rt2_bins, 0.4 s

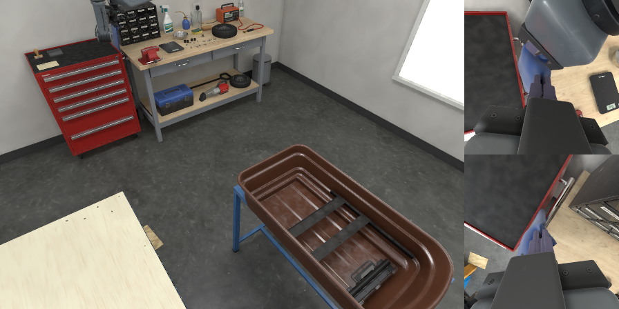R 507 -152 1159, 27 10 -96, 36 -93 0, 4. L 437 -118 1163, 43 -50 -76, -67 -73 10, 7. Base. Camera -1779 1496 2049, 40 -62 -68, -84 -55 0

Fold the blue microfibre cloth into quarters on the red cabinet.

0 128 128 126 128 128 128 251 128 128 125 128 128 128 238 128 128 128
